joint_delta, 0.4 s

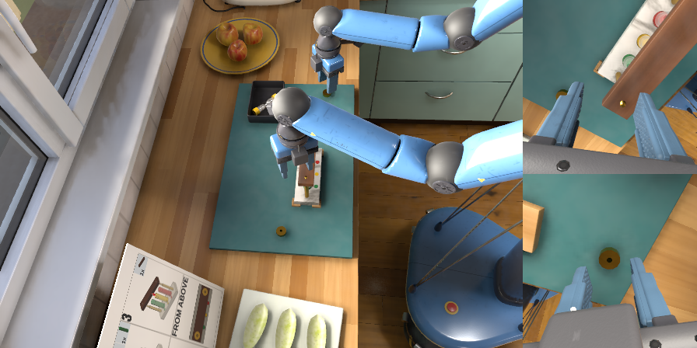R joints 0 30 65 0 -95 -40, 613 -213 67, 0 0 -100, 65 -76 0, 42. L joints -7 34 76 0 -109 129, 621 149 163, 0 0 -100, -85 -53 0, 52. Torso joints 843. Camera 457 695 1066, 23 -48 -85, -96 -26 -11

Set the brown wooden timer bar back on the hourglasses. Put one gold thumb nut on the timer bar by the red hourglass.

R499503487500510458498 L565509480501510598486
